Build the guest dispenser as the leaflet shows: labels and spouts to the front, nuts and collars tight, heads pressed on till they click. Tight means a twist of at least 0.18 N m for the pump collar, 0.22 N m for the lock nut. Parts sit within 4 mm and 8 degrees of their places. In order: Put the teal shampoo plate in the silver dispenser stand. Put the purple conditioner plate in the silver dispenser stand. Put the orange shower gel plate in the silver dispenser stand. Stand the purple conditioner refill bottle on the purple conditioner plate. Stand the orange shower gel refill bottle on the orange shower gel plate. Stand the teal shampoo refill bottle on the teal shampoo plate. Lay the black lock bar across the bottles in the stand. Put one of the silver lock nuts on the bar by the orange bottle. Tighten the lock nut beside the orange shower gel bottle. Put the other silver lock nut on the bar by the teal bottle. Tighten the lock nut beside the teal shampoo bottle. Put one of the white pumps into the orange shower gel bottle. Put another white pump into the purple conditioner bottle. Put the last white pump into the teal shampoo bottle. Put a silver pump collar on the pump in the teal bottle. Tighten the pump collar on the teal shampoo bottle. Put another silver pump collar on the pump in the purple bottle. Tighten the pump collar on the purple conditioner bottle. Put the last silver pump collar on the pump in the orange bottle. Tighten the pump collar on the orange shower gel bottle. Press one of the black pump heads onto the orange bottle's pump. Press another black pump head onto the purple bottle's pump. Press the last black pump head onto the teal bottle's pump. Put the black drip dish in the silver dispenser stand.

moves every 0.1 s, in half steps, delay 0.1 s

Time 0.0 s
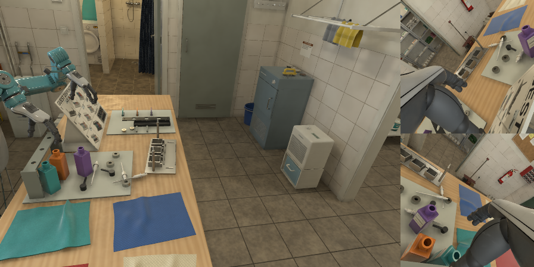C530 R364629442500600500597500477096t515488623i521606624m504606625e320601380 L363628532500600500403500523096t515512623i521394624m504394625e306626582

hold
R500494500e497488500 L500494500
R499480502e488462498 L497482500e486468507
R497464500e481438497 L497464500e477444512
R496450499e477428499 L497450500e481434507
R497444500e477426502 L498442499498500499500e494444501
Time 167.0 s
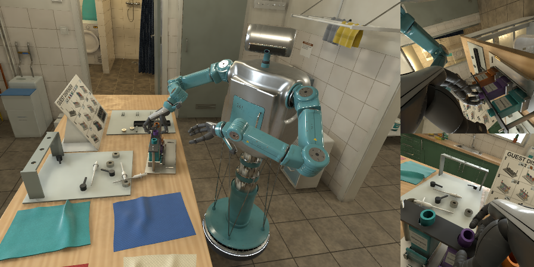C530 R457655504503592461400500493029t515516607i516577607m506543574e475623597 L500636473412547497504502400059t515490625i524416626m507416626e607623423

R502478501
R500470500
R500464500
R497450503
R492438509500496500500
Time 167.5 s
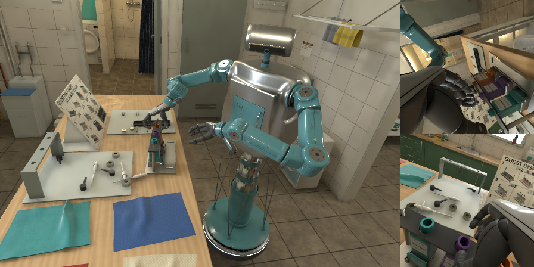C530 R457648504503592461400500493029t515516607i516577607m506543574e474621596 L500636473412547497504502400059t515490625i524416626m507416626e607623423

R479452525505486504500
R469474540510474506500
R465490551513468506500e504460566
R464492556514466509500
R464494556514466509500
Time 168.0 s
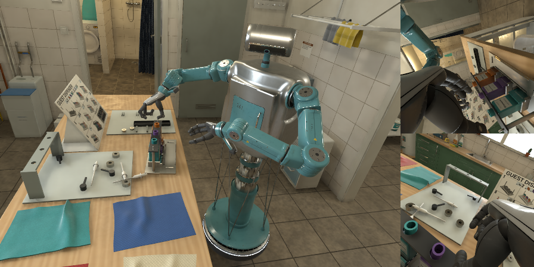C530 R450639514505595469403497474029t515516607i516578607m506543574e473613605 L500636473412547497504502400059t515490625i524416626m507416626e607623423

R462496554513466506500
R461494553513466506500
R464494553514466509500
R464494553514466509500
R464494553514466509500
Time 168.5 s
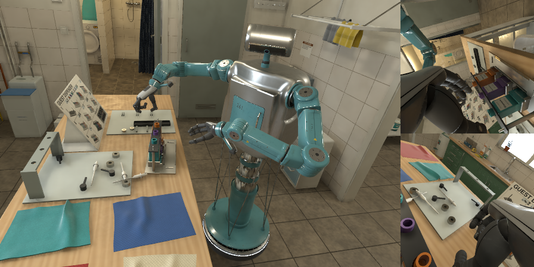C530 R441638528506598483417495445029t515516607i516578607m506543574e477605619 L500636473412547497504502400059t515490625i524416626m507416626e607623423

R461494553514466509500
R461498556514466509500
R462502554515466507500
R464508553515466507500
R465518549510466506500
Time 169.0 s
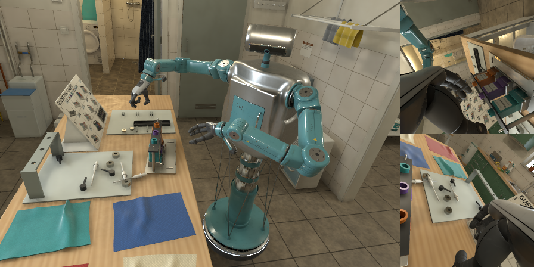C530 R430637543502600496438498422029t515516607i516578607m506543574e480600626 L500636473412547497504502400059t515490625i524416626m507416626e607623423

R466530547505464504500
R465544541502464501500
R465558536502464501500
R465564533502462501500
R466562534502462501500
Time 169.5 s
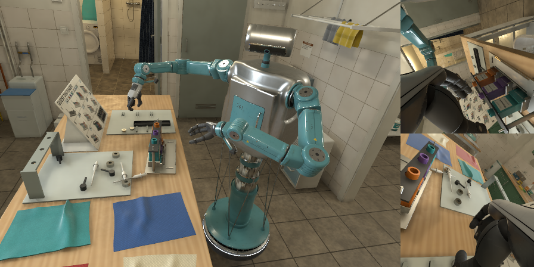C530 R421648554500600500466500406029t515516607i516578607m506543574e480602626 L500636473412547497504502400059t515490625i524416626m507416626e607623423

R469556534500466500500
R470550530502470501500
R478538520502478501500
R488524511502486501500
R496512505
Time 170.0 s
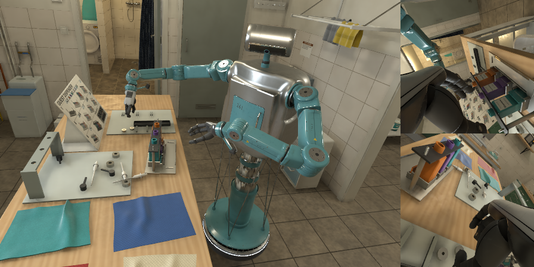C530 R414661561501600500492500400029t515516607i516578607m506543574e476609616 L500636473412547497504502400059t515490625i524416626m507416626e607623423

hold
R500500500500500500500
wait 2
Rt501500501i500501502m500500501
Rt502496508i500507510m500501512
Rt502487515i502517517m499513534
Rt499477515i505524514m499544548
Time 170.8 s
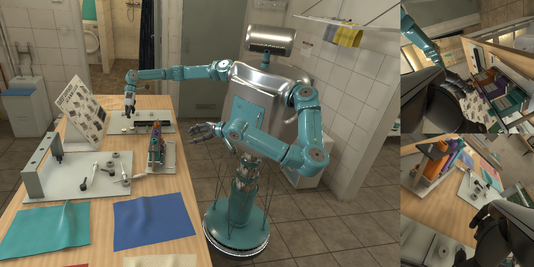C530 R414662562500600500493500400031t516515609i516580611m506543577e476610615 L500636473412547497504502400059t515490625i524416626m507416626e607623423

Rt498477508i507519506m501558538
Rt499485502i506507501m502550518
Rt499494500i504503500m501525502
Rt500497499m500510499
hold
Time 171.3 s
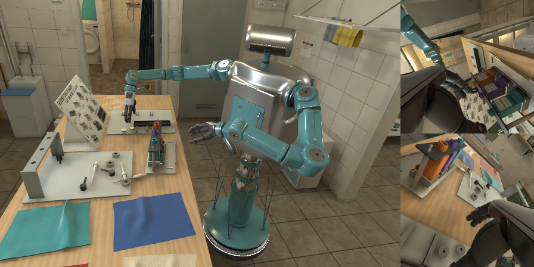C530 R414662562500600500493500400096t516489623i523604625m506602626e476610615 L500636473412547497504502400059t515490625i524416626m507416626e607623423

Rt500502501i500498501m500499500
R500504500500496500500m500498500
R498506499500492500500t500505501i500498500
R498512499500486500500t500506501i500496500m500495500
R499520502500480500500t500507500i500494500m500493500
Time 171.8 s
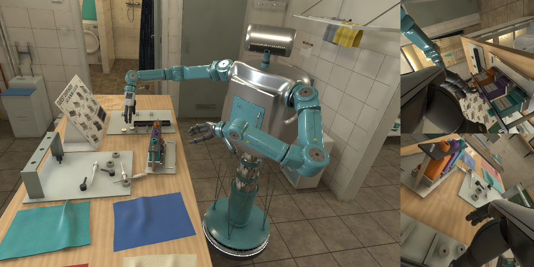C530 R414662562500600500496500400096t515492624i524603625m506603625e475610614 L500636473412547497504502400059t515490625i524416626m507416626e607623423

R499524502500478500500t500511500i500490500m500488500
R499526502502476501500t499511500i500488500m500488500
R497526500502476501500t499512500i500488500m500488500
R498524499500476500500t500512500i500488500m500488500
R498522499500478500500t500512500i500488500m500488500
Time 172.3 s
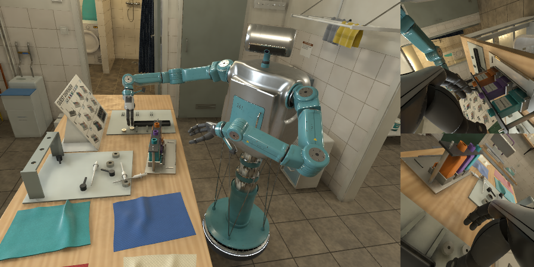C530 R413668562500600500516500401067t515506625i524588625m506589625e473613604 L500636473412547497504502400059t515490625i524416626m507416626e607623423

R500520500500482500500t500511500i500488500m500488500
R502522501t500501500i500499500m500499500
R502524501t500506499i500497499m500497499
R499526502502500501500t500501500i500498500m500497500
R500526500i500497500m500498500
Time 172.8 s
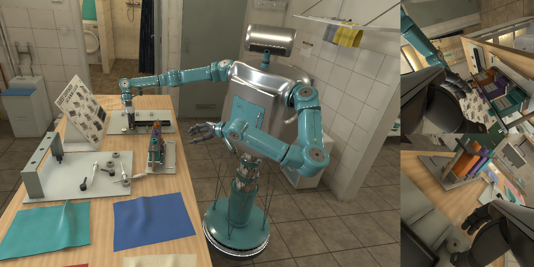C530 R413674562500600499528499404045t515517624i524577625m506577625e470613594 L500636473412547497504502400059t515490625i524416626m507416626e607623423

R500524500t501507499i500495500m500496499e497496466
R502518501t500501500i500499500m501500500e495492462
R500508500t500506499i500497500m500497500e496494476
Rt500498500i500501500m500500501
R499502502
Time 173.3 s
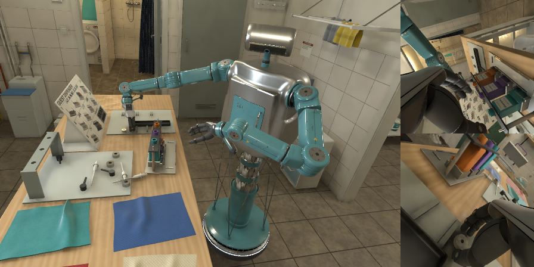C530 R413679562500600500529500404035t515523624i524572625m506573625e470612587 L500636473412547497504502400059t515490625i524416626m507416626e607622423

hold
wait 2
Rt500501500i500498500m500498500
Rt500504500i500496500m500496500
hold
Rt500502500i500499500m500499499
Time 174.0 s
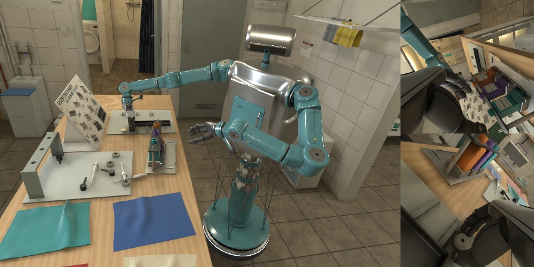C530 R413680562499600500528500404034t515522624i524571625m506571625e470612586 L500636473412547497504502400059t515490625i524416626m507416626e607623423

Rt501512498i499494499m500494498
Rt500499500i500501500m500499500
Rt500508498i500495499m500495499
Rt499496501i501502500m500502501
Rt499498501i500500501m500499501
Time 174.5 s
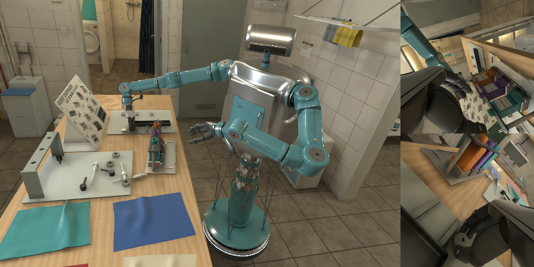C530 R413680562499600500528500404024t516528623i524567625m506567625e470612586 L500636473412547497504502400059t515490625i524416626m507416626e607623423

Rt500500501i500500501m500500501
Rt501515496i499492498m500492497
Rt503528490i498485495m500486494
Rt500498501i501500500m500501501
Rt500504499i499497499m500499500
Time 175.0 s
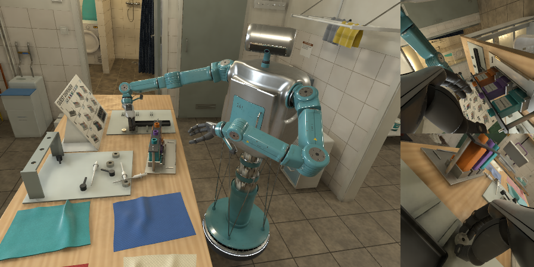C530 R413680562499600500528500404017t515532623i524565625m506563624e470612586 L500636473412547497504502400059t515490625i524416626m507416626e607623423

Rt501513496i499492498m500494498
Rt502520493i498490497m500491496
Rt502517495m500492497
Rt502516495i498491498
Rt501514496i499492498m499493498
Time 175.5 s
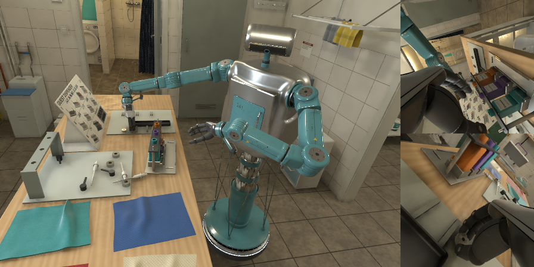C530 R413680562499600500528500404017t515532623i524565625m506563624e470612586 L500636473412547497504502400059t515490625i524416626m507416626e607623423

Rt501512496m499494498
Rt501510497i499494498m500495498
Rt501508498i499495499m500496499
Rt501507498m500497499
R500498500t501506498i499496499m500498499
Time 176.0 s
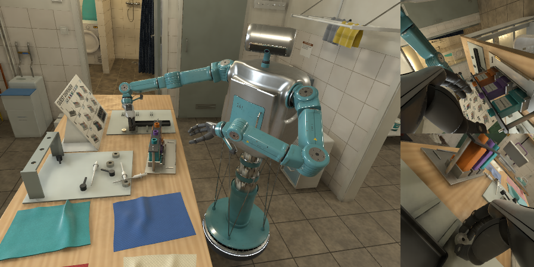C530 R413680562499600500528500404017t515532623i524565625m506563625e470612586 L500636473412547497504502400059t515490625i524416626m507416626e607623423

R500490500t500505499e500500516
R498480499e501500533
R500468500t501506499e504498545
R503458497t501508498e504496548
R511450496500492500500e503490547
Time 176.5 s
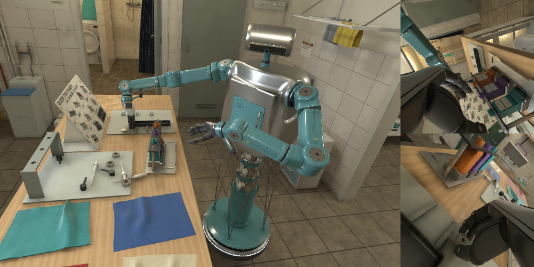C530 R413676562499600500529500404018t515530624i524564625m506563624e470612592 L500636473412547497504502400059t515490625i524416626m507416626e607622423

R519444495498484499500e502486541
R529428493498476499500t501507498
R535412490500470500500
R540408487500468500500
R544414485498468499500
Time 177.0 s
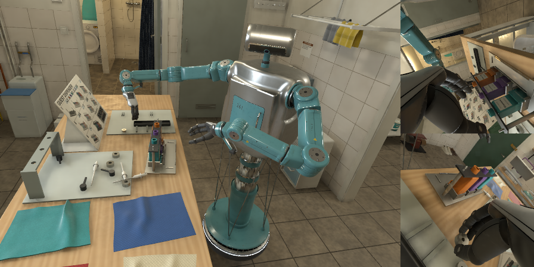C530 R419658560499600500544500410018t516531624i524565625m506563624e471608603 L500636473412547497504502400059t515490625i524416626m507416626e607623423

R549434479498466499500
R552454473501464498500
R556470464501464498500
R557478459498464499500
R559486458498464499500e498498490
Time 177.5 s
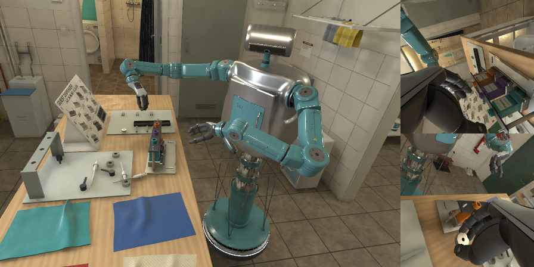C530 R432643554499600500569501428018t516531624i524565625m506563624e471604605 L500636473412547497504502400059t515490625i524416626m507416626e607623423

R557490457501466498500
R558490455501466498500
R558492455498466499500
R551492461498468499500
R541494469500474500500
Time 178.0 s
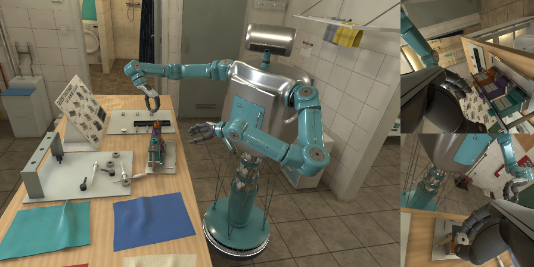C530 R447639543499600500589501454018t516531624i524565625m506563624e470605601 L500636473412547497504502400059t515490625i524416626m507416626e607622423

R527504481500480500500
R512514492500486497500e496498492
R504518501500490497500e498494499
R500514503500492500500e499494502
R500510503e500496500
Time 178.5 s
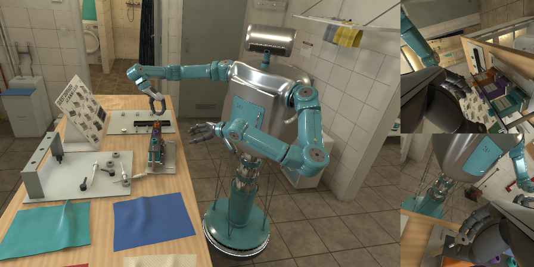C530 R454641538500600500595500470018t516531624i524565625m506563624e469605597 L500636473412547497504502400059t515490625i524416626m507416626e607623423

hold
hold
hold
hold
R501502498498500499500
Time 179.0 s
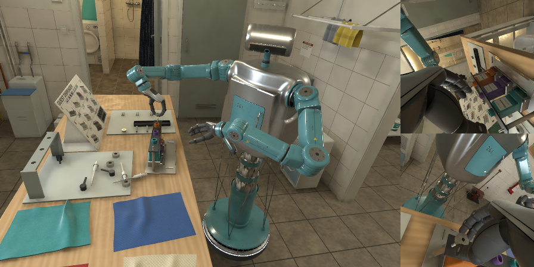C530 R454642539500600500596500472018t516531624i524565625m506563624e469605598 L500636473412547497504502400059t515490625i524416626m507416626e607622423

R501504498497500497500
R500506497497500497500
R498506496497500497500
R500506497
R501506498
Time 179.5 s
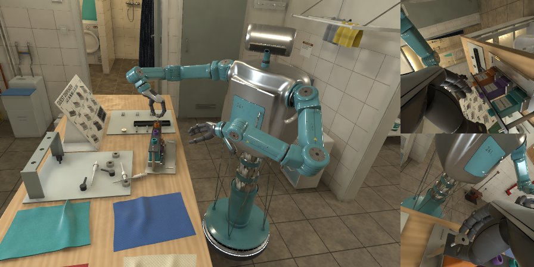C530 R454644538502600498596498472018t516531624i524565625m506563624e470606597 L500636473412547497504502400059t515490625i524416626m507416626e607622423

R501506498
R500506500
R500504500
hold
hold
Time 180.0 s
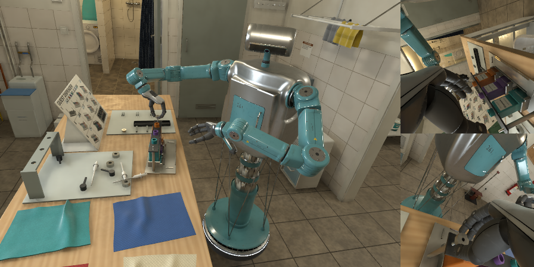C530 R454645538502600497596498472018t516531624i524565625m506563624e470606597 L500636473412547497504502400059t515490625i524416626m507416626e607622423

R502500501
R504500501
R504502501
R502502501
R499504502
R500504500
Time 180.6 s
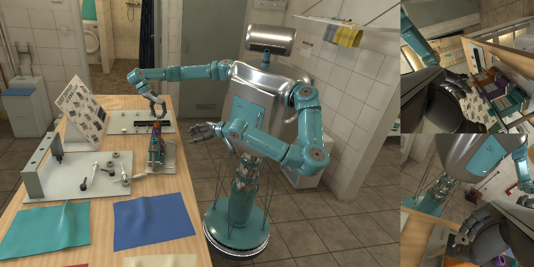C530 R455645538502600497596498472018t516531624i524565625m506563624e470606598 L500636473412547497504502400059t515490625i524416626m507416626e607622423

Rt500508498i498495499
R500504500i498494499
R500506500t500509498
hold
R500504500t501508498
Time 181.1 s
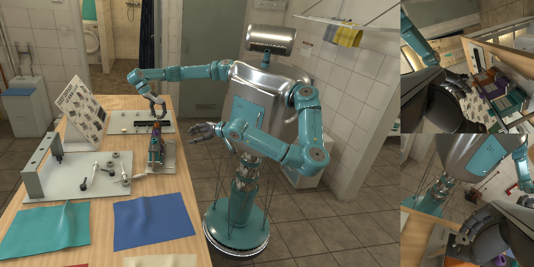C530 R455646538502600497596498472018t515532624i523565626m506564625e470607598 L500636473412547497504502400059t515490625i524416626m507416626e607622423

Rt501507498i499495498
Rt501505499m501498500
R500504500500504500500i499496499
R498504499500508500500t500506499i499495499
R497504500500512500500t500507498
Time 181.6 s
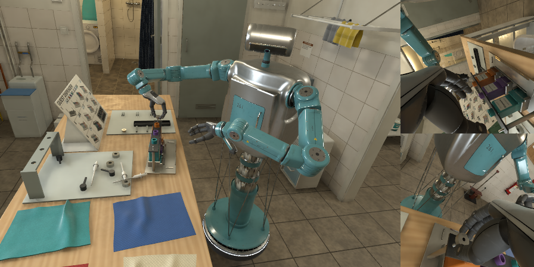C530 R455646538502600497595498470018t515531624i523565625m507564625e470607598 L500636473412547497504502400059t515490625i524416626m507416626e607622423

R496506502500514500500
R497506503500516500500t501505499i499496499
R499504502500518500500t501504499m500498499
R499504502500516500500
hold
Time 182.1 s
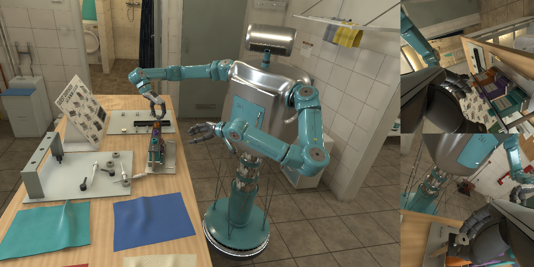C530 R454646538501600497590498457019t515531624i523565625m507564625e471607602 L500636473412547497504502400059t515490625i524416626m507416626e607622423

Ri500496499
hold
Rt501506499
hold
hold
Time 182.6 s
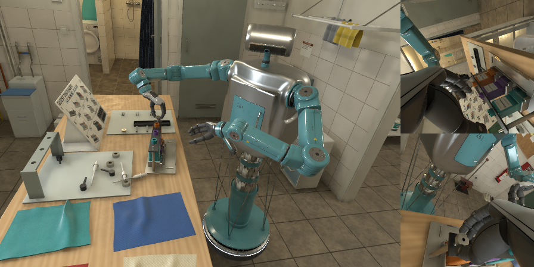C530 R454646538501600497589498455019t515531624i524565625m507564625e471607603 L500636473412547497504502400059t515490625i524416626m507416626e607622423

R498502499t501505499
Rt501504499i499497499m500499500
R500502500t501503499
Rt501502499i499498499
hold
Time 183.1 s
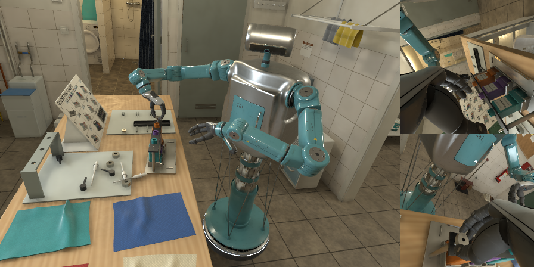C530 R454647538501600497589498455019t515530624i524565625m507564625e471607603 L500636473412547497504502400059t515490625i524416626m507416626e607622423

Rt501504499
Rt501508498i499496499m500497499
R499502502t501512497i499494499m500496499
R499504502
Ri499493499
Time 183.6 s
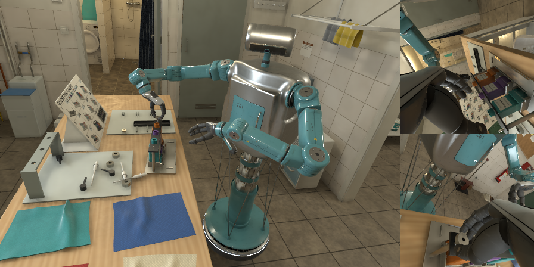C530 R454647538501600497590498455018t516531624i523565625m507564625e471607603 L500636473412547497504502400059t515490625i524416626m507416626e607622423

Rt500509497i499494498m500496498
Rt500506499i499495499m500497499
Rt500504499i500496499m500498499
Rt500503499i500497499
R501502498m500499499
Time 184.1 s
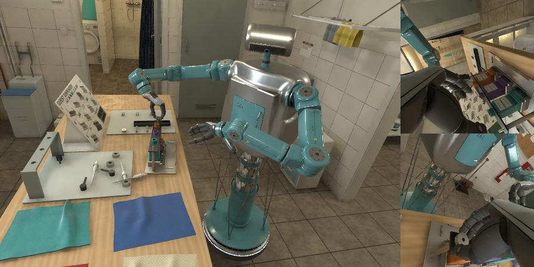C530 R454647538501600497589498455019t516531624i524565625m507564625e471607603 L500636473412547497504502400059t515490625i524416626m507416626e607622423

R501504498t500502500i499498500
Rt500504499i499498500m500499500
R500502500t501508498i499496499m500498499
Rm500498500
Rt500505499i500497499
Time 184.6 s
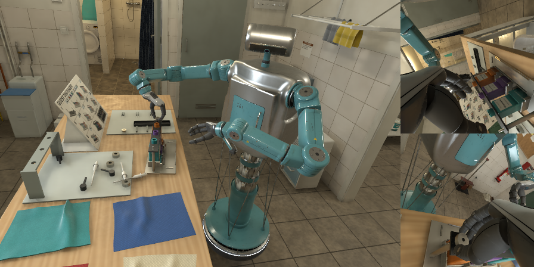C530 R454648538501600497589498455019t516531624i524565625m506564625e471608603 L500636473412547497504502400059t515490625i524416626m507416626e607622423

hold
R500502500t500504499
R500504500m500499499
R498504499t501503499i499498499
Ri499498500
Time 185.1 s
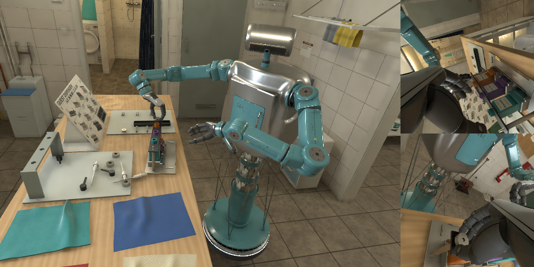C530 R454649538501600497589498455019t515530624i524565625m507564625e471608603 L500636473412547497504502400059t515490625i524416626m507416626e607622423

Rm500499500
Rt500507498i499496499m500498499
Rt500508498i499495498m500497499
R500500500t500507498
R502502501t500507498i499495499m500497499
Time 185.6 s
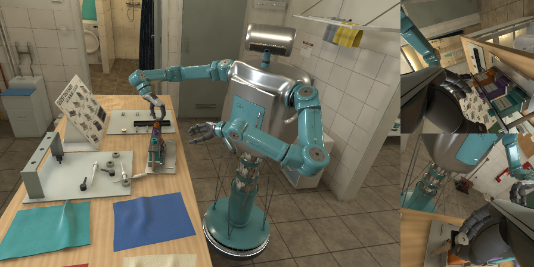C530 R454649538501600497589498455019t516531624i524565625m506564625e471608602 L500636473412547497504502400059t515490625i524416626m507416626e607622423

R502504501t500510498i499494499m500496499
Rt500511497m500495499
Rm500496499
Rt501509498i499495499m500497499
Rt500506498i500497499m500499499
Rt500504499m500499500
R500502500500508500500t500503499i500498499m500500501
R500500500500522500500
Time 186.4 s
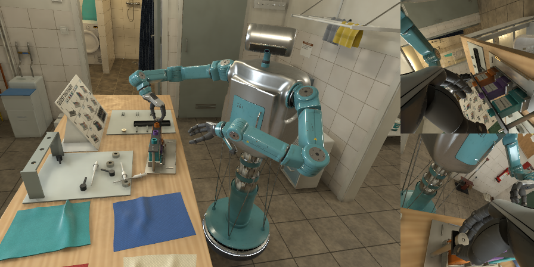C530 R454649538501600497589498455019t516530624i524564625m506563625e471608603 L500636473412547497504502400059t515490625i524416626m507416626e607622423

R500500500500532500500m500499499
R502500501500534500500i499498500
R502500501500534500500t502504499
R500500500500536500500t503507499i499497500m500498500
R500500500500536500500t503508498m500497499
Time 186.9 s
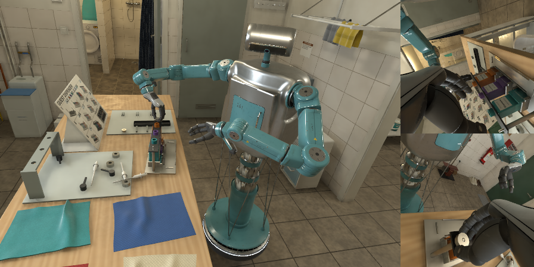C530 R454649538500600497573498431019t514530624i524564625m506564625e473608610 L500636473412547497504502400059t515490625i524416626m507416626e607622423

R502500501500534500500i500496499
R502500501498534499500t503506499i500497499m500498499e513484537
R502500501498536499500t503504499i500498499m500499500
R502500501500536500500t502503499
R503502500500536500500t502502500i499499500m499500500
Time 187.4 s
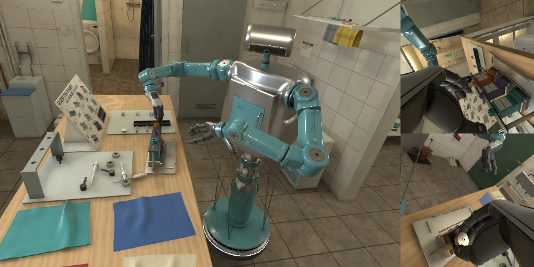C530 R454649538500600497547498412019t514530624i524564625m507563625e477605619 L500636473412547497504502400059t515490625i524416626m507416626e607623423

R503502500499534502500
R502500501500534500500t503505500i499498500m500499500
R502500501500536500500t503505499
R500502500500536500500t503504499
R501502498498534499500t502502499i500499499
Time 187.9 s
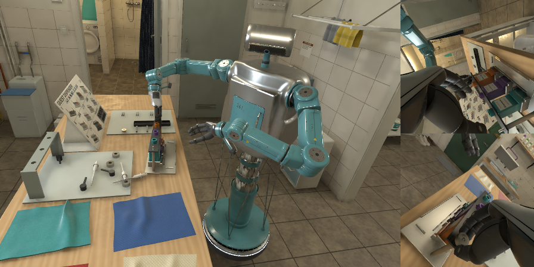C530 R454649538498600498516498401019t514530624i523565626m506564626e480602626 L500636473412547497504502400059t515490625i524416626m507416626e607623423

R500502500498534499500
R500502500500536500500t501502500m500500499
R501502498500536500500t502504499
R501502498499536502500t502506499i500498500m500499499
R500500500499536502500t503508498i500498500m500498499
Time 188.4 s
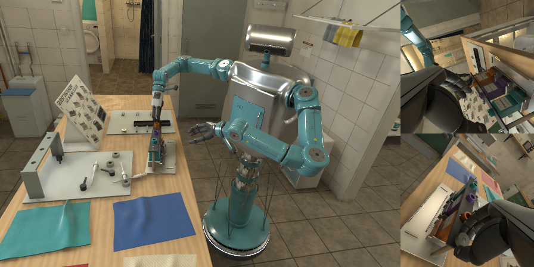C530 R454650538498600498484498401021t515529624i523564625m506564625e483599630 L500636473412547497504502400059t515490625i524416626m507416626e607623423

R500498500500528500500t502509498i500497500m500496499
hold
R498498499500504500500t501507498
Rt501505499m500497500
Rt501504499i499499499m500498499
R500500500500502500500m500499500
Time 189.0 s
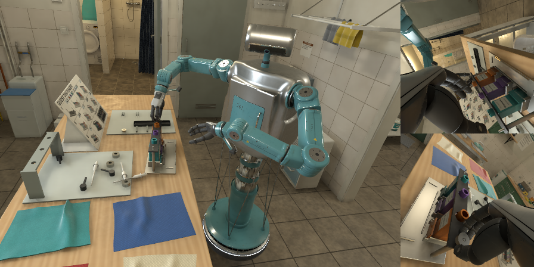C530 R454650538497600498468497405019t515530624i524564625m507564625e484599631 L500636473412547497504502400059t515490625i524416626m507416626e607623423

R500500500500514500500t501503500
R500500500500528500500i500499500
R500500500500536500500t502505499
R502502501500536500500t502504499
R503502500500536500500t501504499
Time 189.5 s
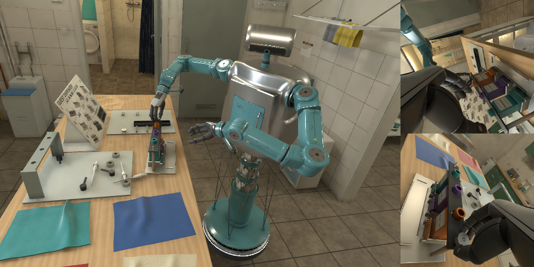C530 R454650538497600499450497414020t515530624i524565625m507563625e484599631 L500636473412547497504502400059t515490625i524416626m507416626e607623423

R503500497500536500500t501502500
R501500498500536500500
R501500498500536500500t501501500i500499500
R501500498500536500500
R501500498500536500500
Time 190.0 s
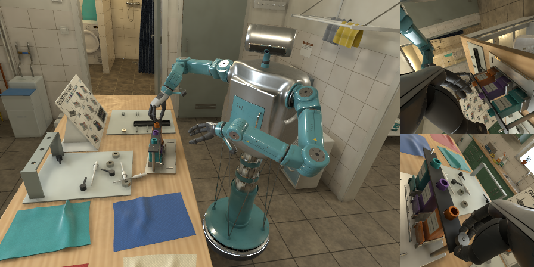C530 R454650538497600500425497434020t514529625i524565625m507564625e482601629 L500636473412547497504502400059t515490625i524416626m507416626e607623423

R498500499500536500500
R498500499500538500500m500499500e483512470
R500500500500538500500
R501500498500536500500
R503500500501536498500
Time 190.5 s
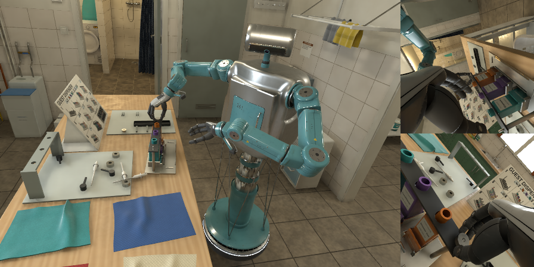C530 R454650538497600500407497463021t515528625i524564626m507564626e478605622 L500636473412547497504502400059t515490625i524416626m507416626e607623423

R503500500503536500500
R502500501502536501500t501501499m500500499
R500500500500534500500
R500500500500536500500
R500502500500536500500t501502500m500499500
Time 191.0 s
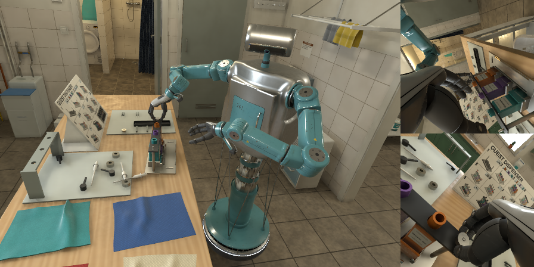C530 R455649538497600501400497495021t515529624i524565626m507564625e475610613 L500636473412547497504502400059t515490625i524416626m507416626e607623423

R500500500500536500500t501505499i499498499m500498499
R500500500501534498500t501507499i499497499m500497499
R500500500503522500500
hold
hold
